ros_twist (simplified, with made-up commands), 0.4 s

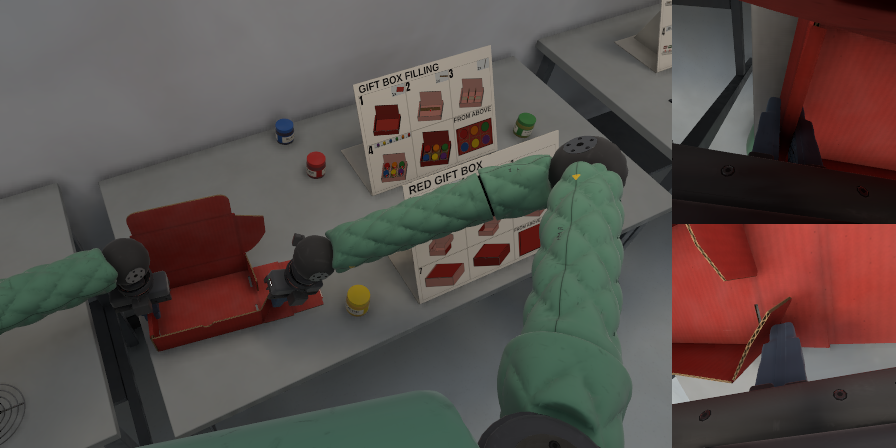R 633 -123 40, 18 37 -91, 2 -93 -37, 0. L 694 144 36, 0 0 -100, -5 -100 0, 9. Base. Camera 66 -16 1076, 56 -23 -80, -34 -94 4

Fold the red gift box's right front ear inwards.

right_twist: {linear: {x: 0.038, y: 0.051, z: -0.001}, angular: {x: 0.00, y: 0.00, z: 0.00}}
right_gripper: {position: 0.000}
left_twist: {linear: {x: 0.000, y: 0.000, z: 0.000}, angular: {x: 0.00, y: 0.00, z: 0.00}}
left_gripper: {position: 0.005}
cmd_vel: {linear: {x: 0.000, y: 0.000}, angular: {z: 0.000}}
